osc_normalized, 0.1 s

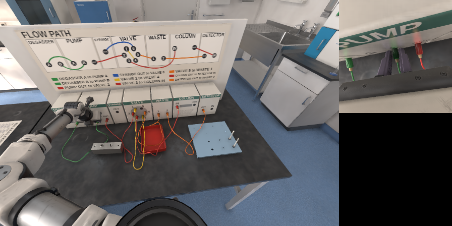R 859 339 60, 50 0 -87, 0 -100 0, 17. Base. Head -8 44. Camera 252 -11 658, 71 -10 -69, -14 -99 0

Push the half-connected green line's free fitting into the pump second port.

[0.000, 0.000, 0.000, 0.000, 0.000, 0.000, 0.51, 0.000, 0.000, 0.000, 0.000, 0.000]
